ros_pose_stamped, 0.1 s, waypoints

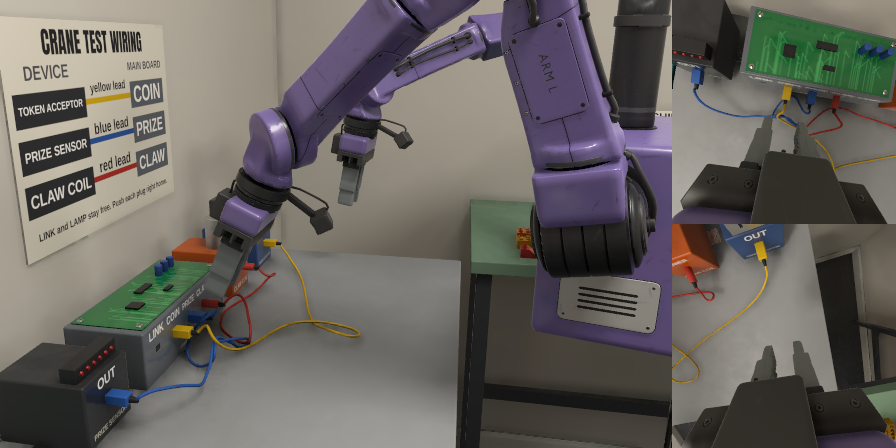R 523 -138 148, 17 4 -99, 18 -98 -1, 26. L 510 286 129, 40 11 -91, 26 -97 0, 32. Base. Camera 31 923 433, 42 -86 -28, -90 -44 0
right_pose: {position: {x: 0.5234, y: -0.1376, z: 0.1477}, orientation: {x: -0.992, y: -0.088, z: -0.085, w: 0.013}}
right_gripper: {position: 0.0259}
left_pose: {position: {x: 0.5101, y: 0.2864, z: 0.1290}, orientation: {x: -0.969, y: -0.125, z: -0.212, w: 0.029}}
left_gripper: {position: 0.0319}
base: {forward: 0.0000, left: 0.0000, turn_left: 0.000}

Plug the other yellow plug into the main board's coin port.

right_pose: {position: {x: 0.5233, y: -0.1382, z: 0.1481}, orientation: {x: -0.992, y: -0.088, z: -0.085, w: 0.013}}
right_gripper: {position: 0.0267}
left_pose: {position: {x: 0.4998, y: 0.2805, z: 0.1311}, orientation: {x: -0.969, y: -0.125, z: -0.213, w: 0.031}}
